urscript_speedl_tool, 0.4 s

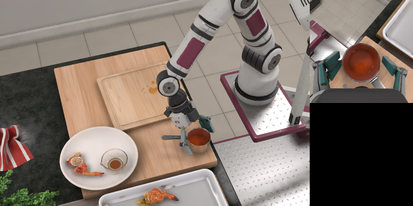R 114 1380 1069, 42 86 -30, -58 0 -81, 108. Camera 1445, -2 74 67, 100 3 0

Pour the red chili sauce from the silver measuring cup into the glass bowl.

speedl(in_tool([0.001, -0.002, -0.003, 0.00, 0.00, 0.00]), a=5)
rq_move(26)
